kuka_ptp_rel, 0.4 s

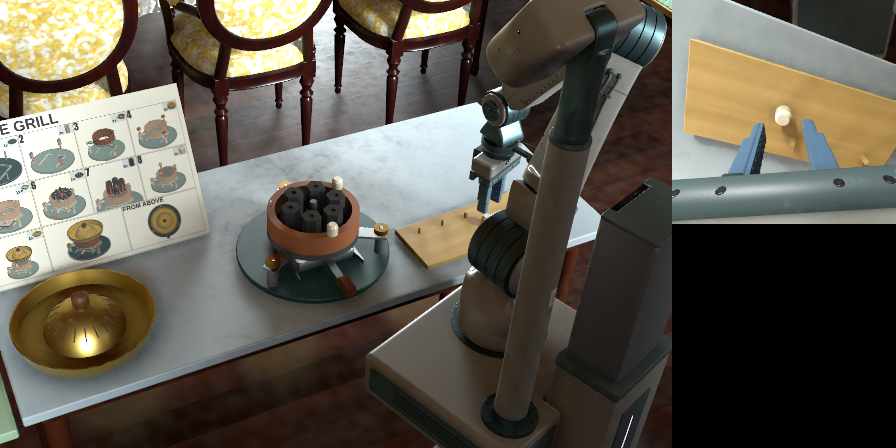R joints -80 -28 -121 135 -41 37 -15, 284 -259 71, 0 1 -100, -9 100 1, 38. Torso joints 481. Base. Camera -562 1065 1259, 53 -56 -63, -71 -71 3

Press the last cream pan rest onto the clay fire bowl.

PTP_REL {A1 -1.14, A2 -0.70, A3 -1.32, A4 0.21, A5 -1.62, A6 -0.83, A7 1.26}
